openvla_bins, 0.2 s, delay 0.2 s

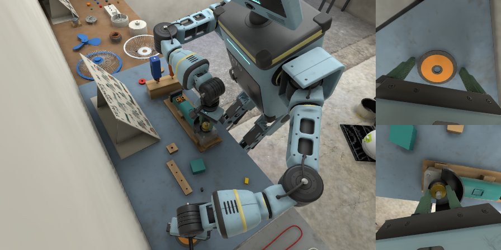R 79 -1 941, -2 59 81, -80 -49 34, 36. L 0 384 768, -2 59 81, -99 -11 5, 110. Base. Camera 861, 3 -59 -81

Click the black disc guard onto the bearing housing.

128 130 131 128 128 128 61 128 128 128 128 128 128 255 128 128 128
